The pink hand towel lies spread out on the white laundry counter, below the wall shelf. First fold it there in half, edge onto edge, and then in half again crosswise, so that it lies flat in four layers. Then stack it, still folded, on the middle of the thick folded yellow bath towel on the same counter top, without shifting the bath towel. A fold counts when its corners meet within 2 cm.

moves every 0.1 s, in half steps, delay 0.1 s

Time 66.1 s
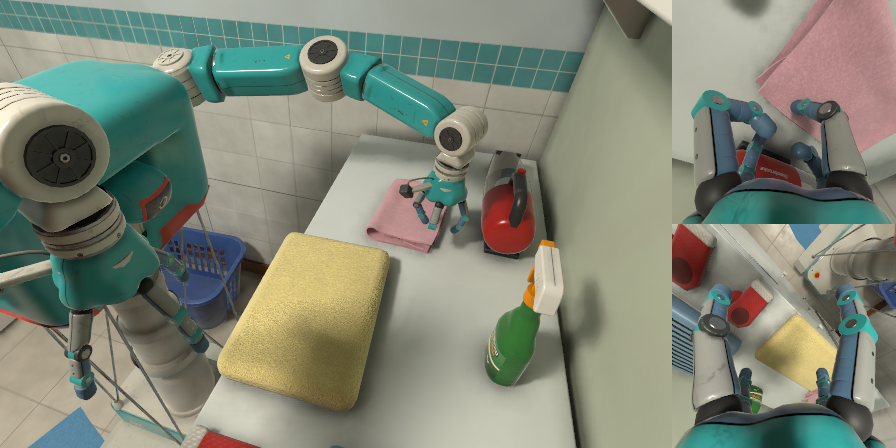C542 R448586306500600500531500595126t500427623i572500623m500572623r428500623e404547250 L553629397499600506409497541046t500519623i519500591m500459626r480500591e496565437

Lt500497497m500490498
Lt500496497m500490498
Lm500492498
Lt500498499
L496500502
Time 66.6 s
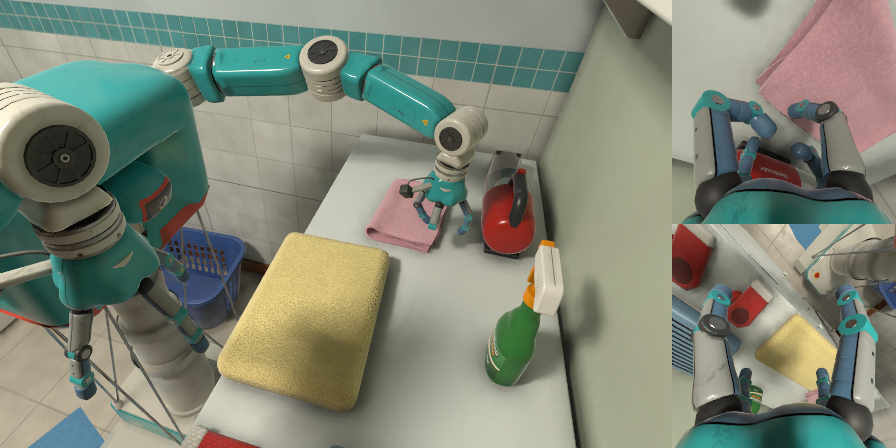C542 R448586306500600500531500595126t500427623i572500623m500572623r428500623e404547250 L553629397499600506409497541055t500515620i519500591m500446623r480500591e496565437

L487512507496500499500
L476524513494500497500m500499500
L472528515493502496500
L472524512491502497500
L478520509
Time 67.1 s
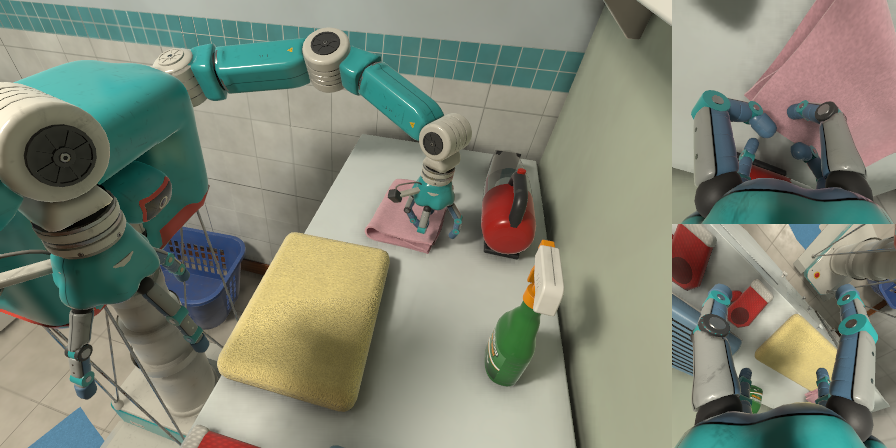C542 R448586306500600500531500595126t500427623i572500623m500572623r428500623e404547250 L548634399501600502409500542056t500514620i519500591m500444623r480500591e497564446

L485514508496500499500
L490508505t500501500
Lt500501500
hold
hold
hold
